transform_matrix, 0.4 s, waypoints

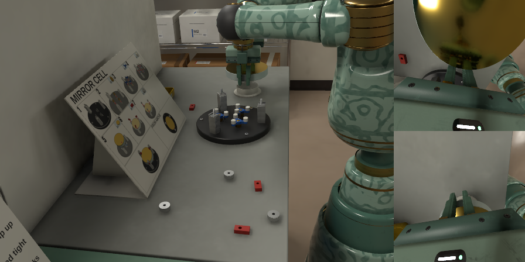R 490 -230 80, 1 -3 -100, -97 -25 0, 16. L 449 -67 77, 0 2 -100, -97 -26 0, 16. Base. Camera -18 1125 587, 43 -77 -48, -89 -45 -8
right matrix: 0.248 -0.969 0.009 0.490 -0.968 -0.249 -0.028 -0.230 0.029 -0.002 -1.000 0.080; gripper: 0.016
left matrix: 0.260 -0.966 -0.001 0.449 -0.965 -0.260 0.021 -0.067 -0.021 -0.005 -1.000 0.077; gripper: 0.016
base: 0.000 0.000 0.000

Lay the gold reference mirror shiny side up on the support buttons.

right matrix: 0.260 -0.966 -0.003 0.483 -0.966 -0.260 -0.001 -0.198 0.000 0.003 -1.000 0.120
left matrix: 0.265 -0.964 0.003 0.445 -0.964 -0.265 -0.001 -0.055 0.002 -0.002 -1.000 0.119
